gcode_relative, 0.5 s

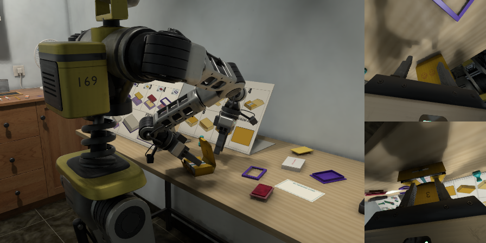R 326 13 41, 74 -20 -64, 26 97 0, 46. L 418 -14 65, -30 9 -95, -80 -57 20, 64. Base. Camera -330 -755 461, 60 76 -27, 78 -62 -1

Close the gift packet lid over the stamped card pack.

T2 G91 G1 X2.3 Y-0.5 Z8.2 A-4.9 B0.3 C-16.1 S63.7
